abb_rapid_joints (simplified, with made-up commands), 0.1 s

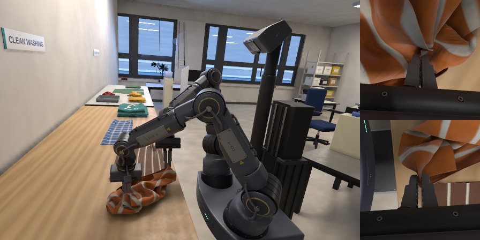R joints -21 5 -5 124 3 50 103, 326 -94 878, 0 38 -93, 100 1 1, 6. L joints -40 47 -26 86 14 55 -77, 496 -8 818, 0 -21 -98, 100 1 0, 2. Torso joints 377. Base. Camera 461 694 1318, -21 -94 -28, -98 20 7
T_ROB_R: MoveAbsJ [-20.8,5.5,-4.9,123.7,3.2,50.0,103.2], v10, fine, tool0;
T_ROB_R: g_MoveTo 5.9;
T_ROB_L: MoveAbsJ [-40.4,46.5,-26.3,85.5,13.8,54.9,-76.6], v10, fine, tool0;
T_ROB_L: g_MoveTo 1.8;
Set_torso [376.5];
Set_base [0.0,0.0,0.0];

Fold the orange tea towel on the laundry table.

T_ROB_R: MoveAbsJ [-20.9,5.2,-4.9,123.7,2.8,50.7,103.8], v30, fine, tool0;
T_ROB_R: g_MoveTo 7.4;
T_ROB_L: MoveAbsJ [-40.2,46.8,-26.2,85.7,13.8,54.4,-76.8], v20, fine, tool0;
T_ROB_L: g_MoveTo 0.4;
Set_base [-0.1,0.2,0.0];
